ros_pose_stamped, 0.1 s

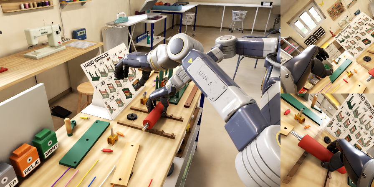R 529 142 63, 0 0 -100, 97 26 0, 39, tips 17 20 124, 21 74 125, 4 74 125, -12 74 122, -27 72 109. L 491 358 311, 43 0 -90, -90 0 -43, 42, tips 15 -18 124, 21 -75 125, 4 -75 125, -13 -76 122, -27 -78 109. Base. Camera 61 836 600, 56 -68 -47, -77 -63 0
right_pose: {position: {x: 0.5286, y: 0.1424, z: 0.0630}, orientation: {x: -0.608, y: -0.794, z: 0.003, w: 0.000}}
right_gripper: {position: 0.0390}
right_thumb: {thumb_x: 0.0170, thumb_y: 0.0197, thumb_z: 0.1243}
right_index: {index_x: 0.0207, index_y: 0.0738, index_z: 0.1253}
right_middle: {middle_x: 0.0043, middle_y: 0.0736, middle_z: 0.1254}
right_ring: {ring_x: -0.0124, ring_y: 0.0738, ring_z: 0.1220}
right_little: {little_x: -0.0272, little_y: 0.0725, little_z: 0.1094}
left_pose: {position: {x: 0.4905, y: 0.3580, z: 0.3114}, orientation: {x: -0.690, y: 0.690, z: -0.154, w: 0.157}}
left_gripper: {position: 0.0419}
left_thumb: {thumb_x: 0.0147, thumb_y: -0.0181, thumb_z: 0.1243}
left_index: {index_x: 0.0206, index_y: -0.0750, index_z: 0.1253}
left_middle: {middle_x: 0.0038, middle_y: -0.0750, middle_z: 0.1255}
left_ring: {ring_x: -0.0129, ring_y: -0.0756, ring_z: 0.1216}
left_little: {little_x: -0.0271, little_y: -0.0777, little_z: 0.1091}
base: {forward: 0.0000, left: 0.0000, turn_left: 0.000}

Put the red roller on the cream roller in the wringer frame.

right_pose: {position: {x: 0.5289, y: 0.1428, z: 0.0993}, orientation: {x: -0.608, y: -0.794, z: 0.002, w: 0.000}}
right_gripper: {position: 0.0242}
right_thumb: {thumb_x: 0.0180, thumb_y: 0.0607, thumb_z: 0.1083}
right_index: {index_x: 0.0202, index_y: 0.0508, index_z: 0.1183}
right_middle: {middle_x: 0.0047, middle_y: 0.0603, middle_z: 0.1213}
right_ring: {ring_x: -0.0124, ring_y: 0.0678, ring_z: 0.1200}
right_little: {little_x: -0.0272, little_y: 0.0708, little_z: 0.1088}
left_pose: {position: {x: 0.4901, y: 0.3581, z: 0.3113}, orientation: {x: -0.690, y: 0.690, z: -0.154, w: 0.156}}
left_gripper: {position: 0.0421}
left_thumb: {thumb_x: 0.0148, thumb_y: -0.0178, thumb_z: 0.1243}
left_index: {index_x: 0.0206, index_y: -0.0749, index_z: 0.1253}
left_middle: {middle_x: 0.0038, middle_y: -0.0749, middle_z: 0.1255}
left_ring: {ring_x: -0.0129, ring_y: -0.0754, ring_z: 0.1215}
left_little: {little_x: -0.0272, little_y: -0.0774, little_z: 0.1090}
base: {forward: 0.0000, left: -0.0001, turn_left: 0.000}
